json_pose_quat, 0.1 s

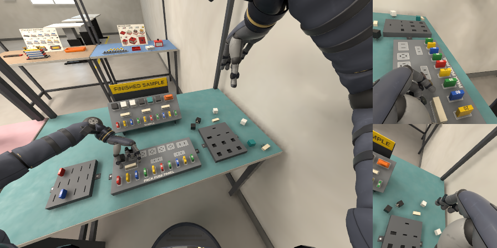R 495 -123 399, 0 0 -100, 100 0 0, 96, tips 15 -12 123, 21 106 124, 4 106 125, -13 107 122, -28 104 102. L 392 243 54, -67 -25 -70, -34 94 -2, 38, tips 15 -11 125, 14 -82 125, 6 -45 71, -10 -40 63, -21 -40 57. Base. Head 0 45. Camera 132 0 552, 71 0 -71, 0 -100 0
{"right": {"position": [0.495, -0.123, 0.399], "rotation": [0.000, -0.707, -0.707, 0.000], "gripper": 0.096, "thumb": [0.015, -0.012, 0.123], "index": [0.021, 0.106, 0.124], "middle": [0.004, 0.106, 0.125], "ring": [-0.013, 0.107, 0.122], "little": [-0.028, 0.104, 0.102]}, "left": {"position": [0.392, 0.243, 0.054], "rotation": [0.378, 0.155, -0.909, 0.075], "gripper": 0.038, "thumb": [0.015, -0.011, 0.125], "index": [0.014, -0.082, 0.125], "middle": [0.006, -0.045, 0.071], "ring": [-0.010, -0.040, 0.063], "little": [-0.021, -0.040, 0.057]}, "base": [0.000, 0.000, 0.000], "head": [0.002, 0.786]}

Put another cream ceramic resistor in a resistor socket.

{"right": {"position": [0.495, -0.124, 0.399]}, "left": {"position": [0.394, 0.239, 0.079], "gripper": 0.037, "thumb": [0.015, -0.010, 0.125], "index": [0.015, -0.082, 0.125], "middle": [0.006, -0.044, 0.073], "ring": [-0.010, -0.040, 0.065], "little": [-0.021, -0.040, 0.058]}}
